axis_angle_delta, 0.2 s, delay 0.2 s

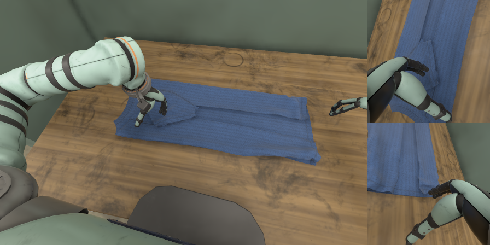R 471 -377 91, -9 -10 -99, 61 78 -13, 81, tips 12 -10 103, 18 88 105, 3 90 105. L 354 183 108, -40 21 -89, -79 42 45, 81, tips 12 10 103, 18 -89 104, 3 -89 106. Base. Head 14 52. Camera 150 18 511, 46 15 -88, 24 -97 -4

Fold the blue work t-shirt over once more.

right position: 1.0 1.3 0.0; rotation: 0.16 -0.13 0.98 4.6; thumb: 0.0 0.0 0.0; index: 0.0 0.1 -0.1; middle: 0.0 -0.1 0.0
left position: 0.4 -4.3 0.0; rotation: -0.32 -0.30 -0.90 6.9; gripper: 8.0; thumb: 0.0 0.0 0.0; index: 0.0 0.1 0.0; middle: 0.0 0.0 0.0
base: 0.0 0.0 0.0
head: -0.1 0.0
